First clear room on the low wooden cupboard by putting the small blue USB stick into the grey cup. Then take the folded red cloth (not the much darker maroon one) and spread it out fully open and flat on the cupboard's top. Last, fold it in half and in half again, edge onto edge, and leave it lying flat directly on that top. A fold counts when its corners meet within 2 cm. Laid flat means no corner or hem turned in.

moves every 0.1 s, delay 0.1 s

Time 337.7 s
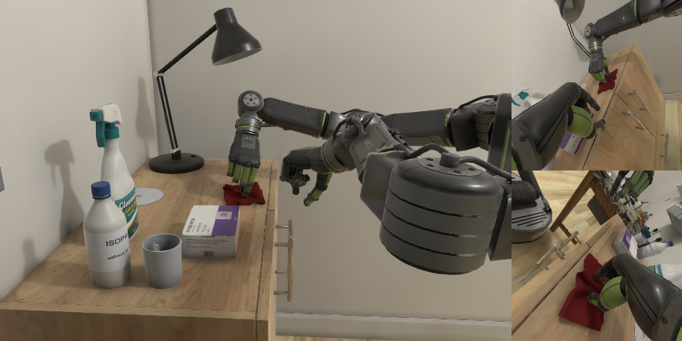C518 R495598503480598497510499401015t515524624i515566625m507544574r491540566l479539560e570564518 L524579449480594528555534424010t515471624i515436626m507456574r490460566l478461560e543541340

R500500495500503500500t501489500i500507500
R500500496
R500500496500502500500t500491500i500509500
R500500495500502500500i500507500
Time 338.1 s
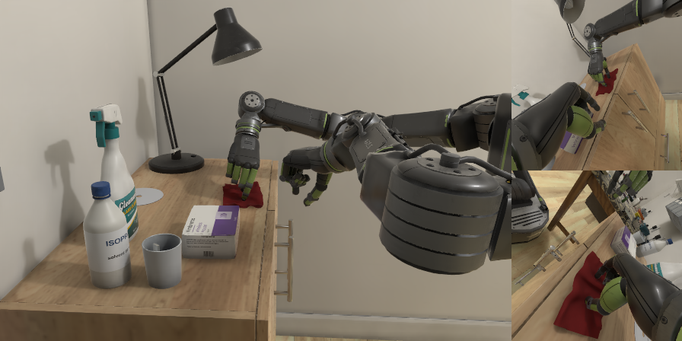C518 R495598502479598497507499400029t516514623i515573625m507544574r491540566l479539560e571565519 L524579449480594528555534424010t515471624i515436626m507456574r490460566l478461560e543541340

R500500495500502500500t500492500i500510500
R500500495500503500500t500495500
R500500495t501493500i501510500
R500500495500502500500t500496500
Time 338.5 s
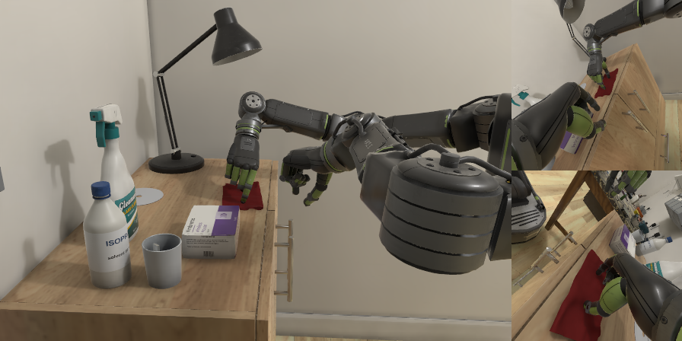C518 R494598500480598498503499400042t515507623i515583625m507544574r491540566l479539560e571566519 L524579449480594528555534424010t515471624i515436626m507456574r490460566l478461560e543541340

R499500495500502500500t500494500i501509499
R499500496500502500500i500506500
R499500495500502500500t500494500i500508499
R499500495499503501500t501496500i499500500
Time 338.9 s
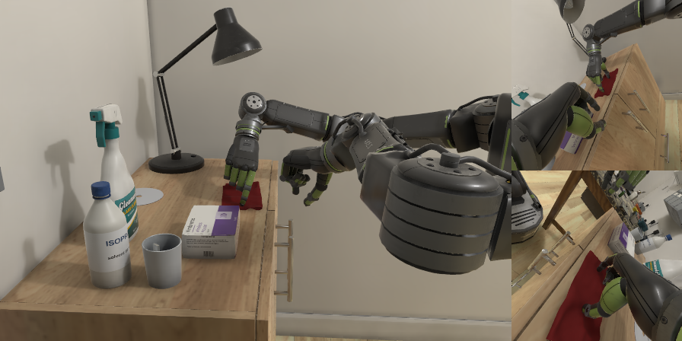C518 R494598498480598499500499400052t515501623i516593625m507544574r491540566l479539560e571566519 L524579449480594528555534424010t515471624i515436626m507456574r490460566l478461560e543541340

R499500495t500495500i499500500
R499500495500502500500
R499500495500502500500t500495500i500503501
R499500495500502500500i500502501
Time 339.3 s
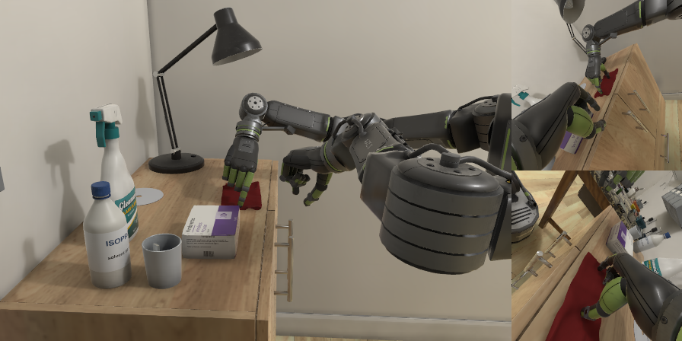C518 R493598496479598500497499400059t515495623i515594625m507544574r491540566l479539560e572567519 L524579449480594528555534424010t515471624i515436626m507456574r490460566l478461560e543541340

R499500495500502500500i500502500
R499500495500502500500t500500501i500503500
R499500495500502500500t500501501
R499500495500502500500t500502501i501504500
